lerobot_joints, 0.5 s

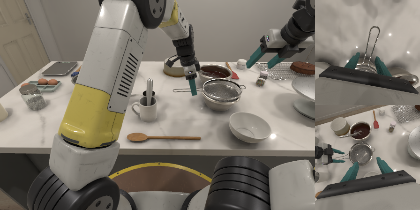R joints -63 -39 -57 117 -51 55 18, 501 -360 275, 57 0 -82, 0 -100 0, 65. L joints -34 40 -11 85 16 50 105, 627 -165 94, 7 -29 -95, 100 0 8, 55. Camera -49 -1 506, 80 1 -60, 1 -100 0
{"right_j1.pos": -62.6, "right_j2.pos": -38.6, "right_j3.pos": -57.1, "right_j4.pos": 117.0, "right_j5.pos": -50.5, "right_j6.pos": 55.3, "right_j7.pos": 17.6, "right_grip.pos": 59, "left_j1.pos": -34.2, "left_j2.pos": 39.6, "left_j3.pos": -11.4, "left_j4.pos": 84.6, "left_j5.pos": 16.1, "left_j6.pos": 50.1, "left_j7.pos": 105.0, "left_grip.pos": 50}

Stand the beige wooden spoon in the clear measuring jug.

{"right_j1.pos": -62.6, "right_j2.pos": -38.5, "right_j3.pos": -57.1, "right_j4.pos": 117.0, "right_j5.pos": -50.5, "right_j6.pos": 55.3, "right_j7.pos": 17.6, "right_grip.pos": 59, "left_j1.pos": -33.0, "left_j2.pos": 34.6, "left_j3.pos": -9.2, "left_j4.pos": 80.7, "left_j5.pos": 12.9, "left_j6.pos": 62.2, "left_j7.pos": 96.0, "left_grip.pos": 59}
